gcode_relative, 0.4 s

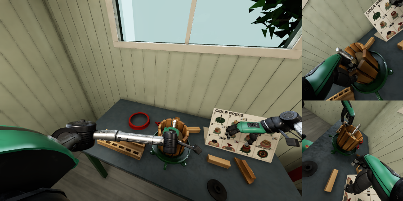R 563 -266 272, 0 0 -100, 13 99 0, 65, tips 15 6 124, 21 87 126, 4 87 126, -13 87 122, -27 89 109. L 431 59 248, 11 6 -99, -99 -6 -11, 9, tips 14 -34 124, 23 -57 125, 6 -57 126, -10 -43 56, -22 -41 51. Base. Camera 82 35 770, 75 32 -58, 39 -92 0

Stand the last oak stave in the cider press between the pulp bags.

T1 G91 G1 X0.0 Y0.0 Z0.0 A0.0 B0.0 C0.0 S64.8
T2 G91 G1 X3.4 Y3.0 Z0.2 A-0.6 B1.6 C0.1 S0.0
